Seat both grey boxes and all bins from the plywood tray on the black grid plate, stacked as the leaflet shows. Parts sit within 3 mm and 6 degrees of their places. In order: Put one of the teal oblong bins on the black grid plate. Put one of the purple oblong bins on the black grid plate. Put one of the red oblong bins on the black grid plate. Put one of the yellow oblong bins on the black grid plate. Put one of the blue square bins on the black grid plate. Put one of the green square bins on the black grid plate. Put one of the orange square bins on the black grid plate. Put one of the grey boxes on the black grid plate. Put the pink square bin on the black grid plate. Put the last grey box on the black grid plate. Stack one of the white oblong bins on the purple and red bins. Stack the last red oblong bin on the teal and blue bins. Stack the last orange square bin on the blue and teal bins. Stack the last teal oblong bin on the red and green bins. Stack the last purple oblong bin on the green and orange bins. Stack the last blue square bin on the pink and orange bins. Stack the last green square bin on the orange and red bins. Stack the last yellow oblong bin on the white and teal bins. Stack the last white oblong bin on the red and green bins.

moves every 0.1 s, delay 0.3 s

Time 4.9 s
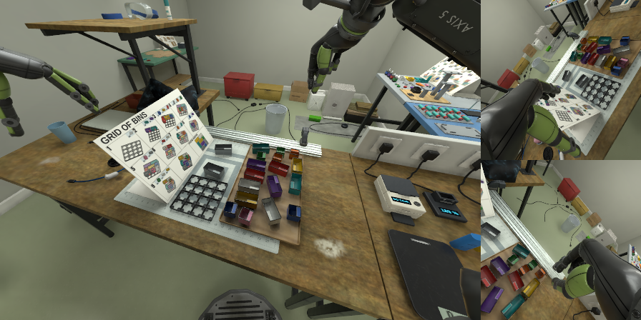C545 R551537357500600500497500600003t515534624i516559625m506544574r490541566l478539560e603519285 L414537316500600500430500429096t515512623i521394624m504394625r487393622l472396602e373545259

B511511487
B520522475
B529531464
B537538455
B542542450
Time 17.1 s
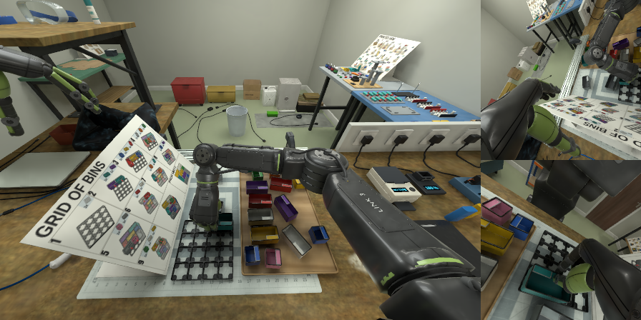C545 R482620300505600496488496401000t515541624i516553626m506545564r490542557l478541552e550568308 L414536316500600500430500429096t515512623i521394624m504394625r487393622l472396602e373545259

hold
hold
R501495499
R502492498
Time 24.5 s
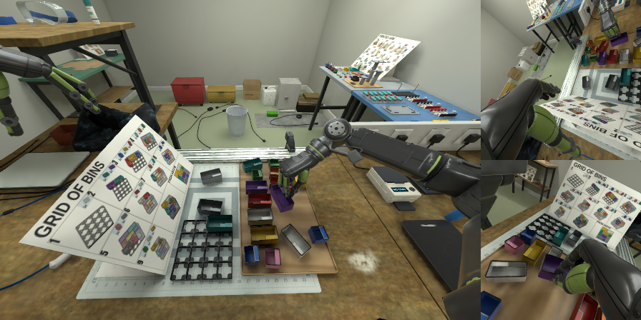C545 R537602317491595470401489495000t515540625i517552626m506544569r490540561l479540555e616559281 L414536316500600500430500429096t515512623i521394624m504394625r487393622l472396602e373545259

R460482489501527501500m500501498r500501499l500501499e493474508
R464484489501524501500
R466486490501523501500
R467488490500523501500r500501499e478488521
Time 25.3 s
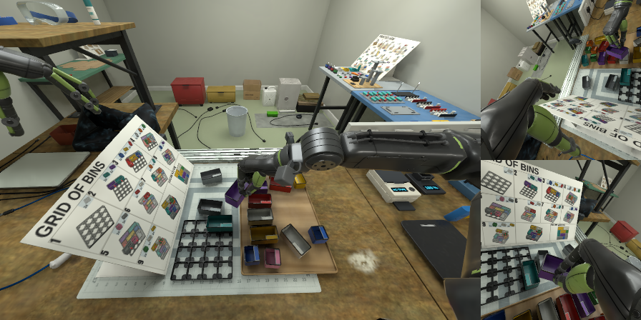C545 R502588309474596487427489567000t515540624i516552626m506545565r490542558l478541553e610543287 L414537316500600500430500429096t515512623i521394624m504394625r487393622l472396602e373545259

R449492485501534500500e400482533
R450498484501534500500e394483519
R453506484501534500500e396488504
R460515486501530500500e410494493
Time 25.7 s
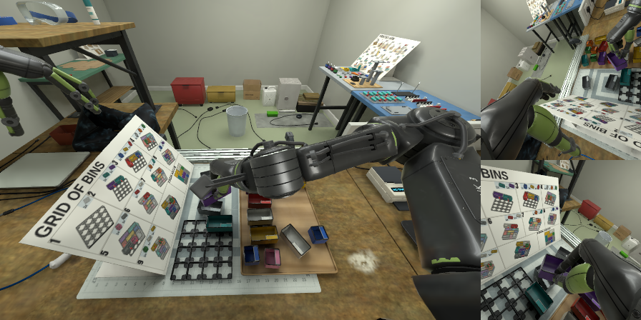C545 R483584304471596500462489592000t515540624i516552626m506545565r490542557l478541552e585541304 L414537316500600500430500429096t515512623i521394624m504394625r487393622l472396602e373545259

R470525489501523499500e431506489
R482538493500514499500e456526493
R493551496e479552499
R499554498500501501500e496566501
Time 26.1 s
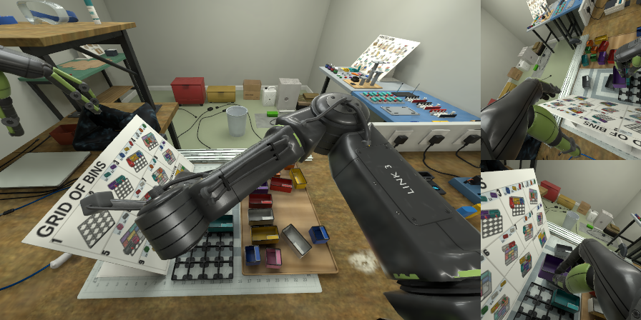C545 R464588299474596513507488599000t515540624i516552626m506545565r490542557l478541552e543536308 L414537316500600500430500429096t515512623i521394624m504394625r487393622l472396602e374545259

R502550499e502565497
R503538499e505554494
R502524498e505538494
R501512498e503521496
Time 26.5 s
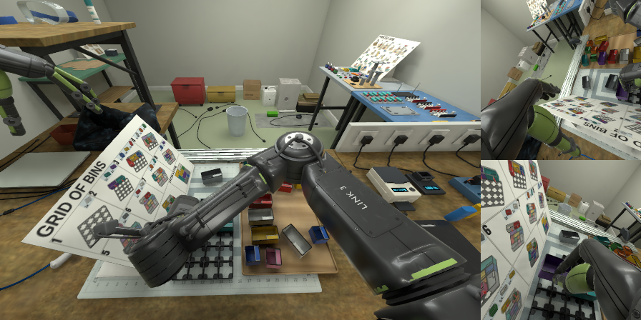C545 R460609298476596515515489598000t515540624i516552626m506545565r490542557l478541552e532555306 L415537316500600500430500429096t515512623i521394624m504394625r487393622l472396602e374545259

R501504499
hold
hold
hold
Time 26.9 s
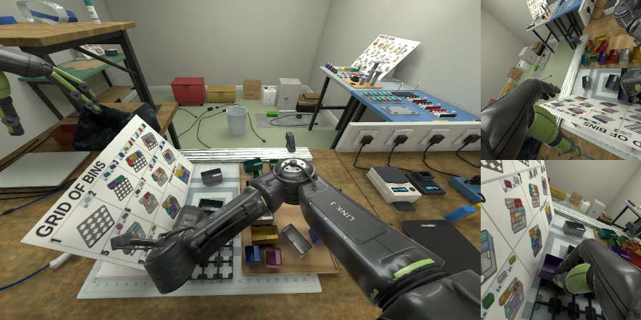C545 R460619298476596515515488598000t515540624i516552626m506545565r490542557l478541552e534572304 L414536316500600500430500429096t515512623i521394624m504394625r487393622l472396602e374545259

R502499500
R505499501e504503500
R508500502500499500500e509507500
R507501502e508510499
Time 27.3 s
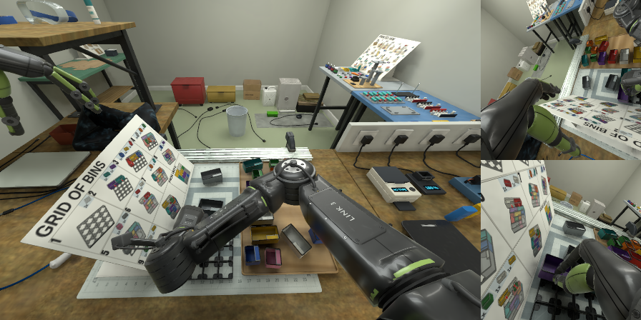C545 R461619298476596515515488598000t515540624i516552626m506545565r490542557l478541552e534572304 L414536316500600500430500429096t515512623i521394624m504394625r487393622l472396602e374545259

R504502501e504510498
R502503500e501510497
R501503499e501509497
R500502499e500506498
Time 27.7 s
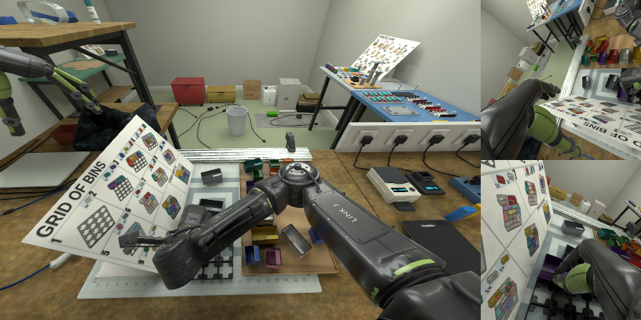C545 R463620299476596515514488598000t515540624i516552626m506545565r490542557l478541552e537575304 L414537316500600500430500429096t515512623i521394624m504394625r487393622l472396602e373545259

hold
hold
hold
R501498499t501505499i501495499e499503498
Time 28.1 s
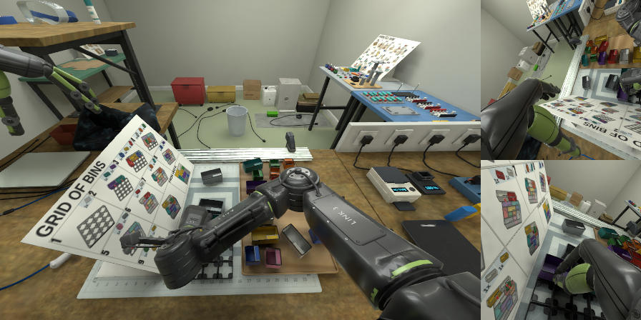C545 R463621300476596515514488598000t515540624i516552626m506545565r490542557l478541552e538578304 L414536316500600500430500429096t515512623i521394624m504394625r487393622l472396602e374545259

Rt500499500i500499500e500507497
R501498499t500498500i500502500
R501497499t500496500i499505500e500508497
Rt500494500i498512501m500499502r500500502l500500502e501510496
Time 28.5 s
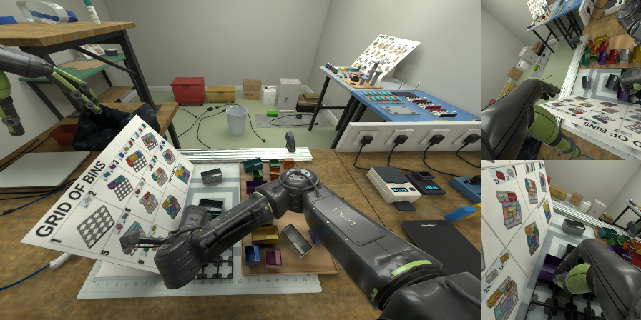C545 R462621299476596515515488598000t515540625i516553626m506545565r490542557l478541552e538579303 L414536316500600500430500429096t515512623i521394624m504394625r487393622l472396602e374545259

R502497499t500494499i498514500m500499505l500500503
R502491499t501497499i499511500m500499507r500498506
R503484500i500501498m500500506l500500503
R507482502t500501500m500499504r500499505l501498503
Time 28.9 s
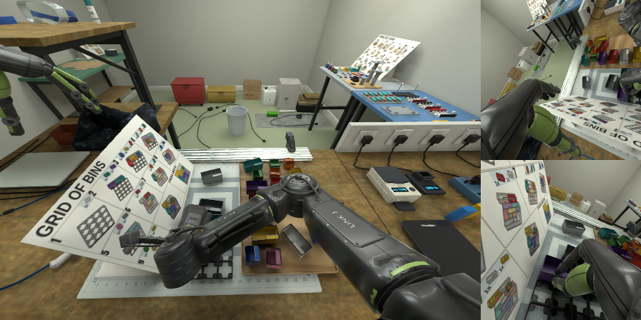C545 R463620300476596515514489598001t514534625i516556627m506544566r490542558l478541553e538583302 L414536316500600500430500429096t515512623i521394624m504394625r487393622l472396602e374545259

R513485505500501499500m500500502r500500502l501498503
R522488510500502497500i500498500m500500502r500500502l501499503
R531492516500503496500i500499500e524488509
R539495520500503496500l500500501e533474513
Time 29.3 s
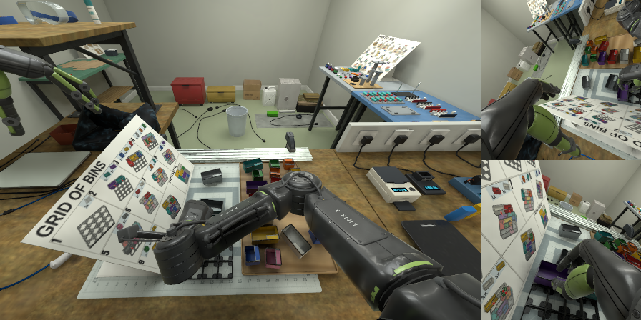C545 R465614300476596515515488598004t515533624i515561626m506543573r490540564l479540557e539581303 L414537316500600500430500429096t515512623i521394624m504394625r487393622l472396602e374545259

R545497523500504496500e539461514
R547498525500504495500e540455511
R548499525500504495500e543459506
R548501523500504495500e540465500
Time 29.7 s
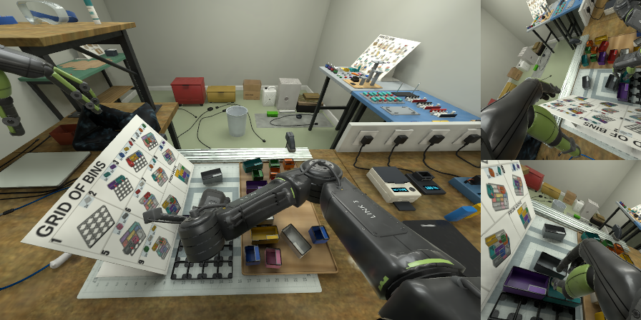C545 R479612308482597516518487598004t515533624i516560626m506544574r490540566l479539560e550575307 L414536316500600500430500429096t515512623i521394624m504394625r487393622l472396602e374545259

R548502522500505495500e540475496
R548500524499504495500e542484491
R548498525499504495500e544489488 Le499499497
R548497524500504496500e541489486
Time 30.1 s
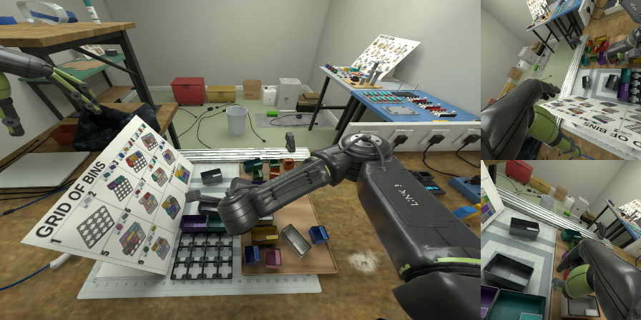C545 R499612318490598517523486596004t515533624i516560626m506544574r490540566l479539560e568558309 L414537316500600500430500429096t515512623i521394624m504394625r487393622l472396602e373545259

R547500522499504495500e537493484
R545499522499504495500e533492484
R543501521500504495500 Le501501503
R537502518500503496500e525503485
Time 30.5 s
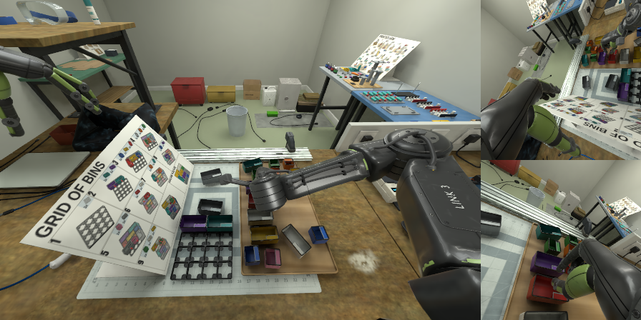C545 R520612329497599516528485595004t515533624i516560626m506544574r490540566l479539560e587552304 L414536316500600500430500429096t515512623i521394624m504394625r487393622l472396602e373544258

R527504512500503497500
R515501506
hold
R501499499
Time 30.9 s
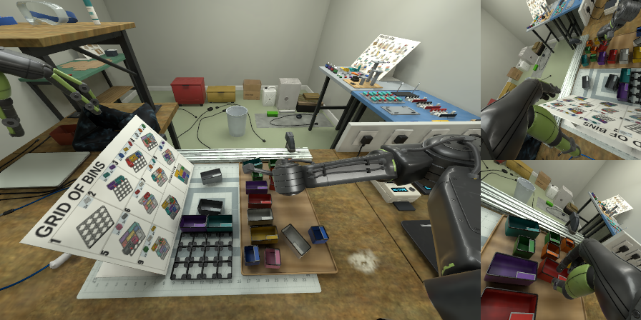C545 R537613337505599514532485594004t515533624i516560626m506544574r490540566l479539560e600551297 L414537316500600500430500429096t515512623i521394624m504394625r487393622l472396602e373545259

R500499499
hold
hold
R500508499500499500500
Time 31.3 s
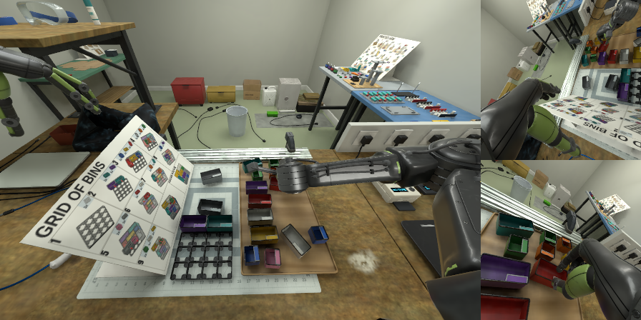C545 R539614338506599515533484593004t515533624i516560626m506544574r490540566l479539560e602551295 L414537316500600500430500429096t515512623i521394624m504394625r487393622l472396602e373545259

R500517498500498501500
R500519498
R500515498500500500500
R500508498
hold
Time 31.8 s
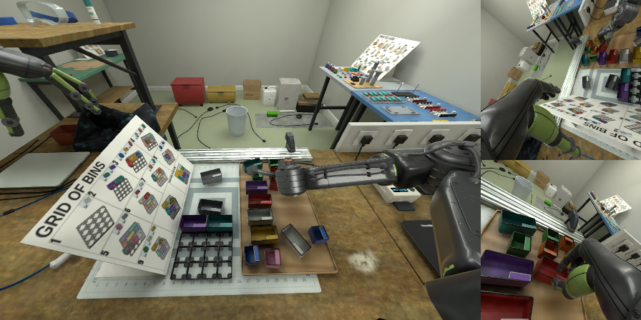C545 R539618338505599515532484594004t515533624i516560626m506544574r490540566l479539560e602554295 L414537316500600500430500429096t515512623i521394624m504394625r487393622l472396602e373545259

hold
R501499499
Rt500504500i500495500
hold
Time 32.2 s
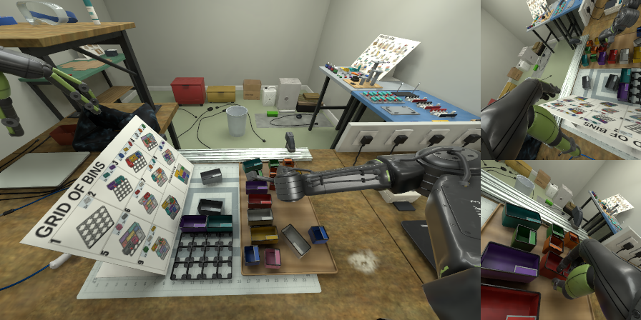C545 R539622338505599515532484594004t515533624i516560626m506544574r490540566l479539560e601556296 L414537316500600500430500429096t515512623i521394624m504394625r487393622l472396602e373545259

Rt500504500i501494500
Rt500504500i501494499
Rt500504500
Rt500504500
Rt500502499i500497499
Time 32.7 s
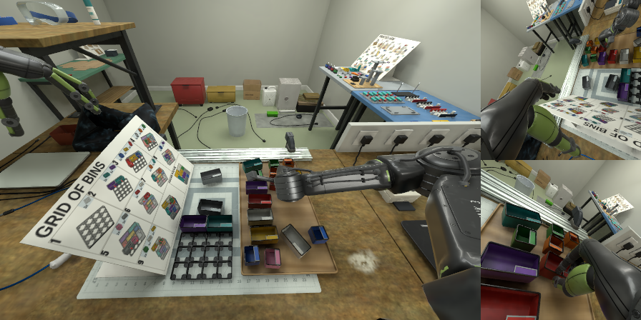C545 R539622338505599515532484594000t515537624i516555626m506544574r490540566l479539560e601556295 L414537316500600500430500429096t515512623i521394624m504394625r487393622l472396602e373545259

Rt501506498i501493498m500500497r500500498l500500498
R501498499r500500497
R501492499t501507498i501492498m500500497l501500497
R501484498m500500497r500500497e501489500
R501474499m500500497r500500497l501501498e504483499
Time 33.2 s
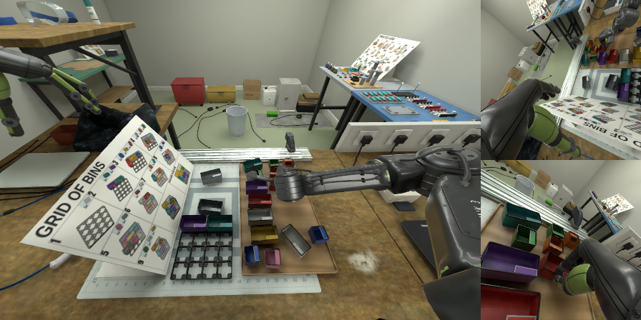C545 R538622338505599515532484594000t515539624i517552625m506544573r490540565l479539559e601556296 L414537316500600500430500429096t515512623i521394624m504394625r487393622l472396602e373545259

R501467498500499500500m500500497l500500498e504481497
R493468492500493500500m500500497r500500497l500500498
R483474483500486500500
R470480474500478500500m500500497r500501498l500501498
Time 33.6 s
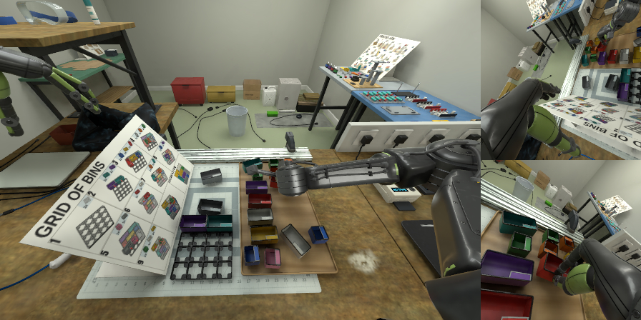C545 R539614338505599515531484594000t515539624i517551626m506544569r490540561l479540556e602552295 L414537316500600500430500429096t515512623i521394624m504394625r487393622l472396602e373545259

R460484468500472500500
R455489466500469499500e486491508
R454492467500469499500i501494498m500501499r499501499l500501499e483491510
R455495466500468500500e484494509
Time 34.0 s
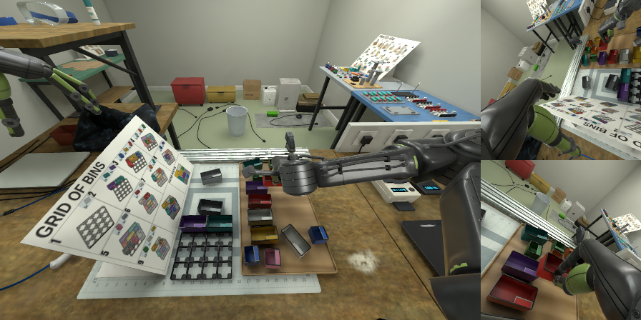C545 R528604330502599516507484598000t515539624i517551626m506544566r491540559l479540553e602546294 L414537316500600500430500429096t515512623i521394624m504394625r487393622l472396602e373545259

R456496465500468500500
R458497466500469500500
R458499467500469500500
R455501467500468501500e475498511
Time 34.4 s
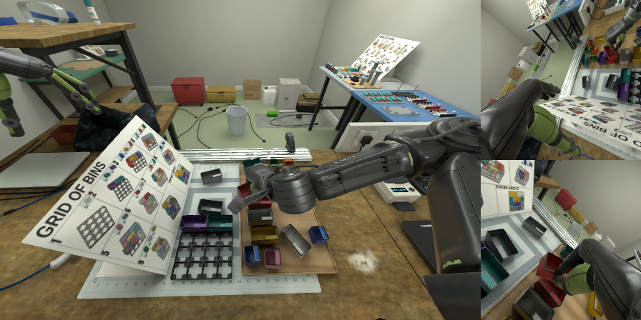C545 R508601316496599515461484591000t515538625i517551625m506545564r490541558l478541552e596543299 L414537316500600500430500429096t515512623i521394624m504394625r487393622l472396602e373545259

R453502467500468501500
R453503468500469500500
R455504469500469500500
R460504471500472501500e465497507
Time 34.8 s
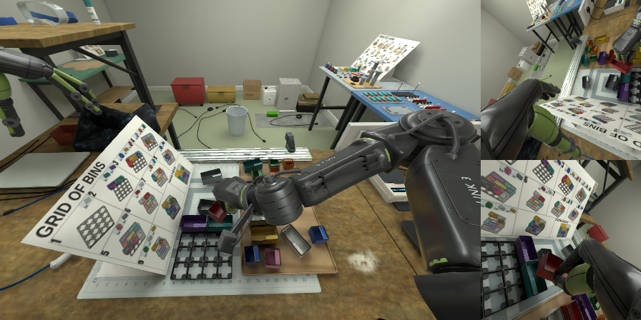C545 R488601302490599512424484563000t515538625i517551625m506545564r490541558l478541552e586542304 L414537316500600500430500429096t515512623i521394624m504394625r487393622l472396602e373545259

R467505475500476501500e469495505
R477507482500483501500e478499504
R487509489500490501500
R496513495499495501500
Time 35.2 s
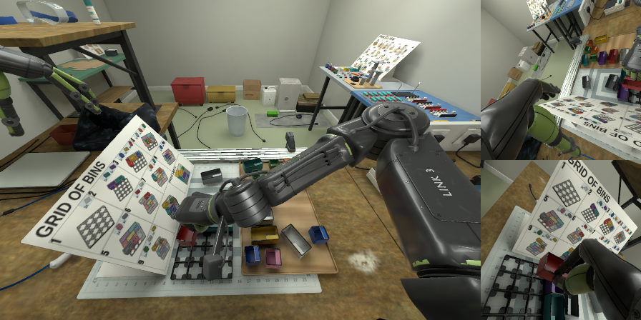C545 R470603289486599508404485525000t515538625i517551625m506545564r490541558l478541552e571541308 L414537316500600500430500429096t515512623i521394624m504394625r487393622l472396602e373545259

R501516499
R503520500
R502523499
R500521499
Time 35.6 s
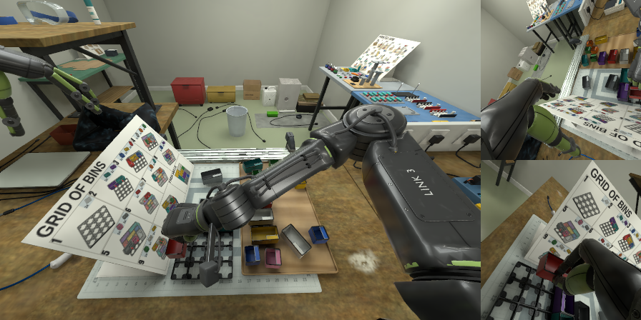C545 R464608285485599505402484511000t515538625i517551625m506545564r490541558l478541552e564542309 L414537316500600500430500429096t515512623i521394624m504394625r487393622l472396602e373545259

R500516499
R501509499
hold
hold
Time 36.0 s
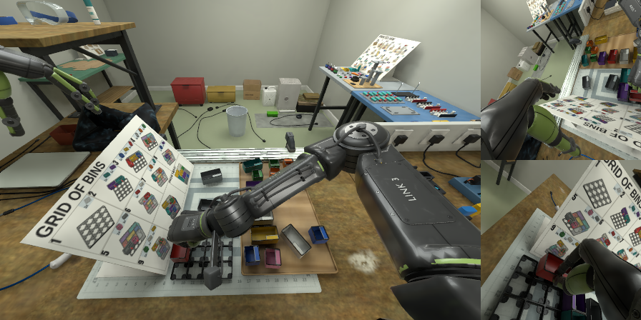C545 R464617285484599504402484512000t515538625i517551625m506545564r490541558l478541552e564552310 L414537316500600500430500429096t515512623i521394624m504394625r487393622l472396602e373545259

R501499499501500500500
hold
Rt502508497i501496498r500501500
hold
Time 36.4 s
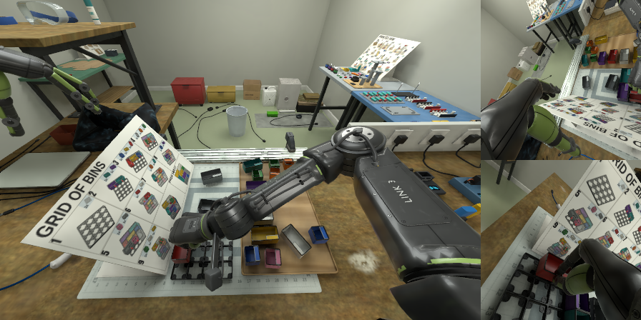C545 R464619285484599505402484512000t515538625i517551625m506545564r490541558l478541552e564554310 L414537316500600500430500429096t515512623i521394624m504394625r487393622l472396602e373545259

R499501502500502499500
R498503505500504499500
R498503504
R500503501500501500500
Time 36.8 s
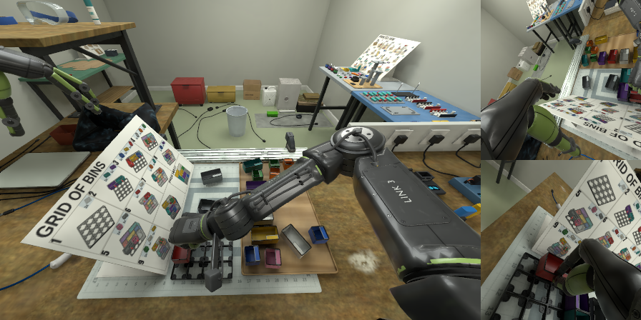C545 R464619285485599505402484512000t515538624i517550625m506545564r490542558l478541552e563554310 L414537316500600500430500429096t515512623i521394624m504394625r487393622l472396602e373545259

R501504499
R501504498
R500502498
hold
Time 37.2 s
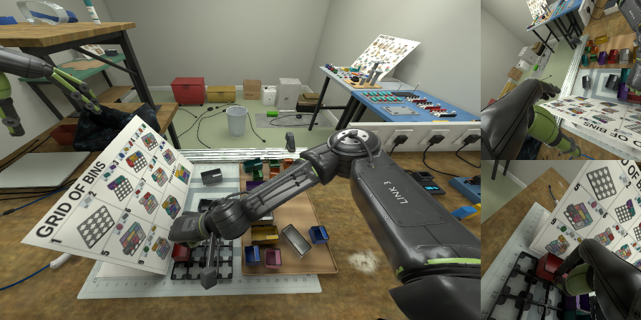C545 R463621287486599506402485515000t515538624i517550625m506545564r490542558l478541552e562556310 L414537316500600500430500429096t515512623i521394624m504394625r487393622l472396602e373545259

hold
hold
Rt501505499i500499500
R502498499t500501500i500501500
R502497499t500498500i500502501
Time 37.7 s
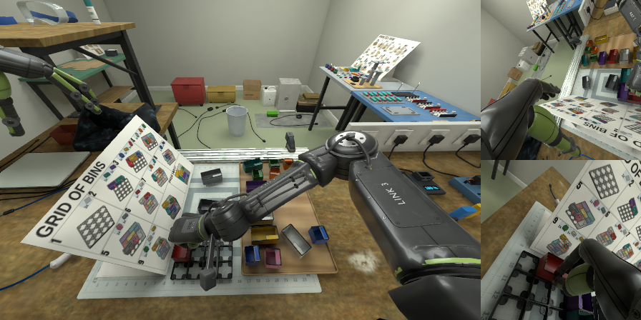C545 R463622287486599506402485515000t515538624i517550625m506545564r490542558l478541552e562557310 L414537316500600500430500429096t515512623i521394624m504394625r487393622l472396602e373545259

Rt500496500i499503501
R502497499t500494500i498513502m500499502r500500502l500500502
R503495499t500494500i498512501m500499505r500500503l500500503
R503489499t500499500i499505500m500499507r500500504l501498505e501487501
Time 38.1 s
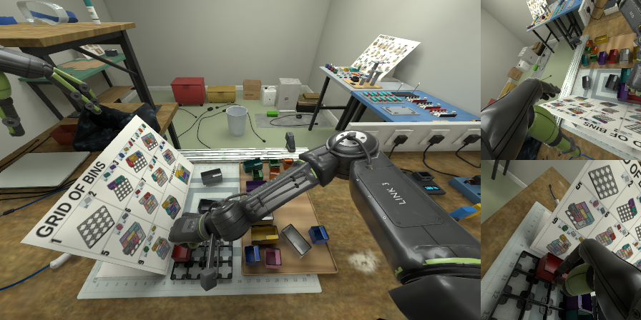C545 R463622287486599506402485515000t515536625i517551625m506545564r490542558l478541552e562557310 L414537316500600500430500429096t515512623i521394624m504394625r487393622l472396602e373545259

R504483499500499500500t500504500i500499499m500498504r500500503
R509482499500493499500m500499504
R516484500500487499500m500500502r500500502l500500502
R520490500499483498500r500500502l500500502
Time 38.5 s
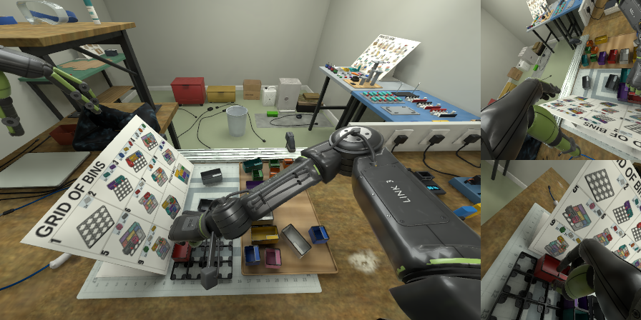C545 R464618287486599506402485515006t515531625i515561626m507543570r490542561l479540556e563554310 L414536316500600500430500429096t515512623i521394624m504394625r487393622l472396602e373545259

R522494500499482498500m500501502
R522495499499481498500r500499501e485431483
R519497499499482499500r500499501e455413470
R515497503501486500500e438420461
